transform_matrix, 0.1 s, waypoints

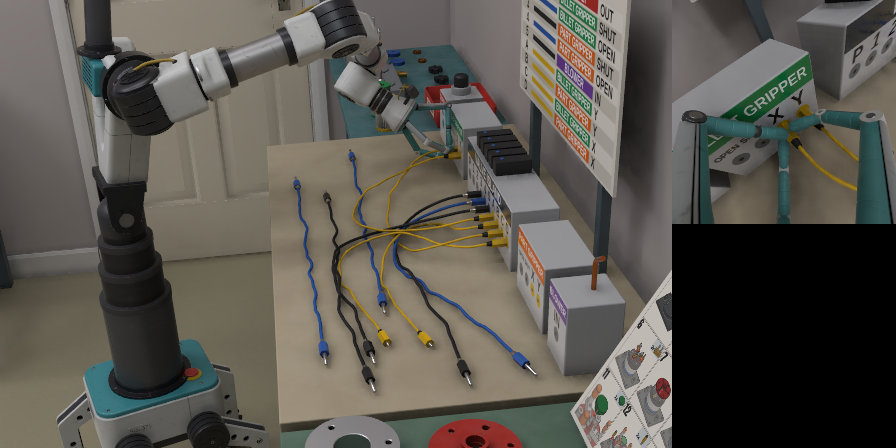R 764 -168 43, 65 -53 -54, -72 -20 -67, 6, tips 0 0 161, 12 7 168, -12 7 168. Base. Camera -250 -1905 877, 33 83 -45, 91 -40 -6
matrix: -0.250 -0.716 0.652 0.764 -0.823 -0.197 -0.533 -0.168 0.510 -0.669 -0.540 0.043; gripper: 0.006; thumb: 0.000 0.000 0.161; index: 0.012 0.007 0.168; middle: -0.012 0.007 0.168
base: 0.000 0.000 0.000

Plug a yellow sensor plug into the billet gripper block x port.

matrix: -0.250 -0.719 0.649 0.769 -0.820 -0.199 -0.536 -0.169 0.514 -0.666 -0.540 0.045; gripper: 0.011; thumb: 0.000 0.001 0.164; index: -0.017 -0.006 0.147; middle: 0.016 -0.006 0.146
